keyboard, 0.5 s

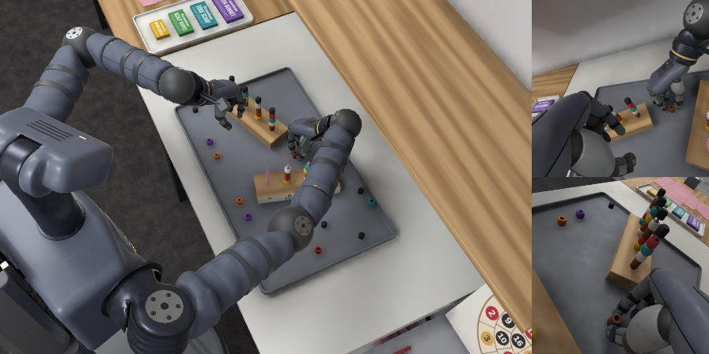R 72 1279 859, -15 98 -12, -62 0 78, 3, tips 15 32 125, 16 58 127, 7 44 74, -10 40 66, -21 39 60. L -81 1103 836, 15 98 -10, -59 1 -81, 14, tips 15 -26 124, 15 -68 126, 7 -43 74, -10 -40 66, -22 -39 59. Camera 1301, 0 85 52, 100 1 0

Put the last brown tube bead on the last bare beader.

R> a8 r36 s12 q1 x3 thumb 0 5 -2 index 1 -5 -1 middle 0 0 -5 ring 0 0 -5 little 1 1 -5 L> x1
